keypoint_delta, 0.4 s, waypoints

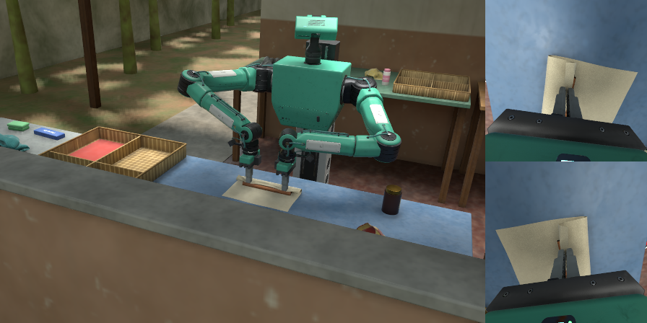R 48 872 1743, 0 100 0, 40 0 92, 4. L 193 872 1679, 0 100 0, -40 0 -92, 4. Base. Camera 903, 1 41 91, 100 -2 0

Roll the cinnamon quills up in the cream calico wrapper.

R496501492499500496502500504 L497501493498500496502500504 B500500500
